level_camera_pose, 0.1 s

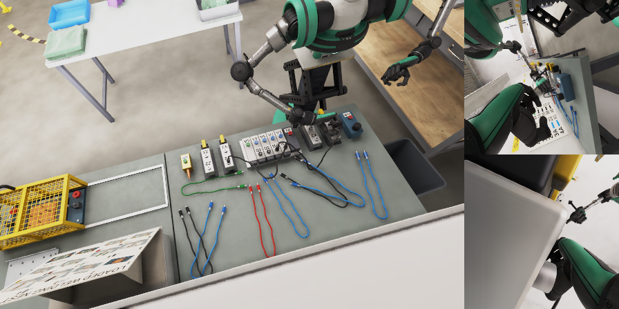R 415 912 553, 65 27 -71, 74 -4 67, 0, tips 17 36 105, 19 56 107, 6 46 62, -10 43 55, -22 42 50. L 663 825 733, -21 42 -88, 97 0 -24, 12, tips 17 -28 106, 17 -66 108, 6 -44 74, -10 -40 66, -21 -39 59. Base. Camera 992, -8 89 45, 100 9 0
R604728388565527429574496567000t500500500i500500500m500500500r500500500l500500500 L666706433479542412597500476012t500500500i500500500m500500500r500500500l500500500 B500500500

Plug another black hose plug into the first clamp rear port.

R604726388565527429574496567000t502514492i503487492r500499500 Lr500499500l500500499
